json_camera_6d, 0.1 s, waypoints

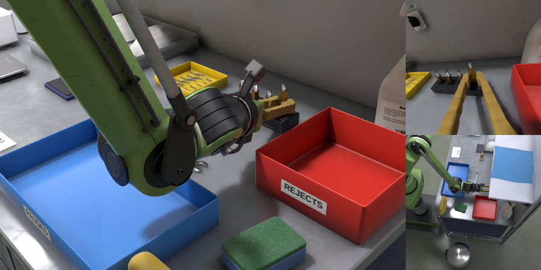R 143 -55 893, 53 -15 83, 84 24 -49, 12. Camera 482, -6 -85 -52
{"arm": {"position": [0.143, -0.055, 0.893], "rotation": [0.132, -0.959, -0.252, 0.836, 0.244, -0.491], "gripper": 0.012}}

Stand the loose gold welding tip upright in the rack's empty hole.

{"arm": {"position": [0.143, -0.048, 0.897], "rotation": [0.140, -0.960, -0.243, 0.837, 0.246, -0.488], "gripper": 0.009}}
